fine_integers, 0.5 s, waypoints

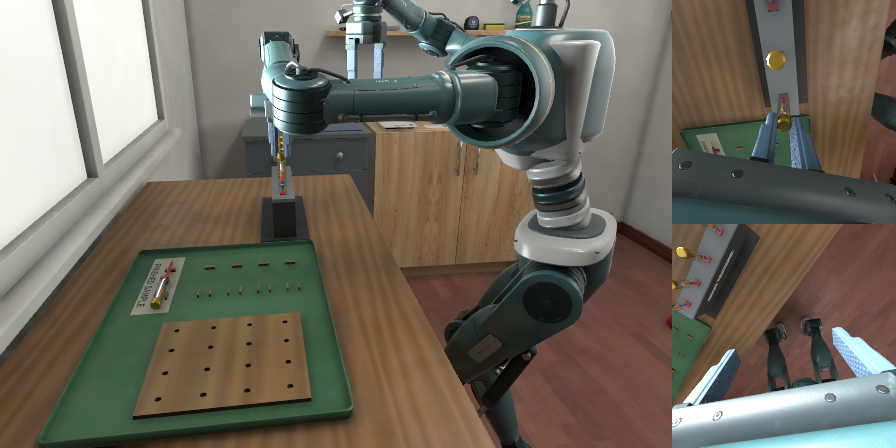R 417 -3 331, 0 0 -100, 0 -100 0, 110. L 479 249 193, 0 0 -100, -94 -35 0, 17. Base. Camera -187 1048 442, 51 -77 -38, -84 -55 0
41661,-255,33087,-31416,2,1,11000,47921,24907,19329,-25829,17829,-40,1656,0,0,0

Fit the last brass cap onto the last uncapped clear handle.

41664,-252,33089,-31416,1,0,11000,47963,24886,18938,-25827,17833,-36,968,-3,0,0
